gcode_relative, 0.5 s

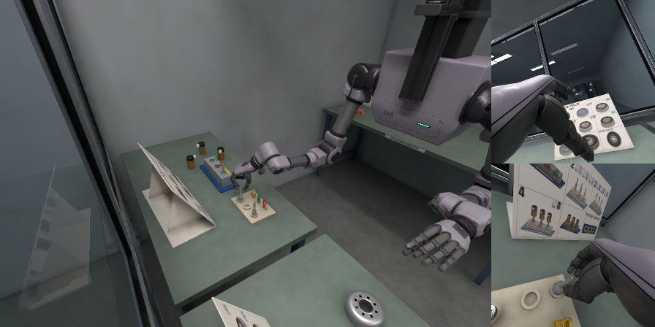R 519 -382 88, 6 -2 -100, 71 -71 6, 22, tips 15 29 124, 22 65 125, 5 66 125, -11 40 66, -27 37 60. L 411 263 280, 78 -24 -58, -62 -22 -75, 96, tips 15 12 123, 26 -105 124, 5 -106 125, -16 -106 122, -40 -102 103. Base. Camera 960 384 786, -44 -72 -54, -85 52 0

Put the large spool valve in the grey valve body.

T1 G91 G1 X0.5 Y0.5 Z-1.8 A0.0 B0.0 C0.0 S13.5
T1 M100 (thumb) 0.4 0.8 -0.6
T1 M100 (index) -0.5 -1.9 -0.2
T1 M100 (middle) 0.0 -1.3 0.9
T1 M100 (ring) 0.2 0.2 1.5
T1 M100 (little) 0.1 -0.3 0.2
